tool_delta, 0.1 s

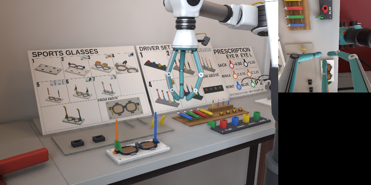R 135 229 867, -1 100 -5, -3 -5 -100, 21, tips 0 -17 199, 15 8 199, -15 8 199. Camera 369, 0 24 97, 100 0 0

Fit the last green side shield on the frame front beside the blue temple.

R560459503503501519499t500500500i499499500m500500500
